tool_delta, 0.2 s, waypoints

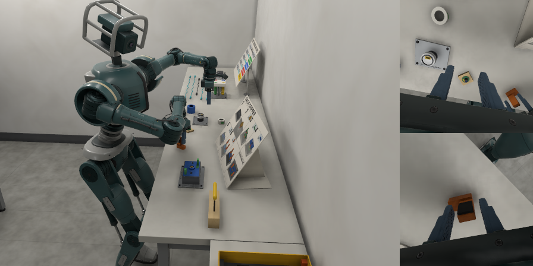R -90 809 1522, 0 100 1, -78 0 63, 43. L 60 672 1731, 0 100 0, -4 0 -100, 42. Base. Camera 851, 1 45 89, 100 -2 0

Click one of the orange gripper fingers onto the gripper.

R500500508500500500460 L500500500 B500500500
